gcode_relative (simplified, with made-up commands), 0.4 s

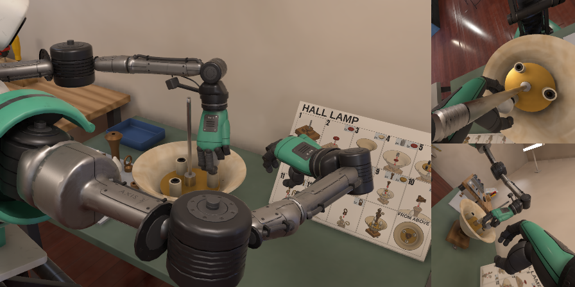R 490 -340 992, 34 47 -81, 0 87 50, 28, tips 15 25 124, 24 68 125, 6 69 125, -10 40 66, -21 39 60. L 528 -114 924, 44 16 -88, 76 46 46, 46, tips 14 -16 125, 24 -77 125, 5 -77 125, -10 -42 58, -22 -41 53. Base. Camera -200 -813 1504, 64 61 -47, 69 -72 1

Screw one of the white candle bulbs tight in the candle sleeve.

T1 G91 G1 X0.0 Y0.0 Z0.0 A0.0 B0.0 C0.0 S28.5
T2 G91 G1 X0.8 Y-1.1 Z0.2 A-1.7 B6.6 C45.3 S44.5
T2 M100 (thumb) 0.4 -1.6 -1.0
T2 M100 (index) 0.0 2.6 0.0
T2 M100 (middle) 1.0 0.6 -0.6
T2 M100 (ring) 0.2 0.7 4.5
T2 M100 (little) 0.0 0.0 2.5
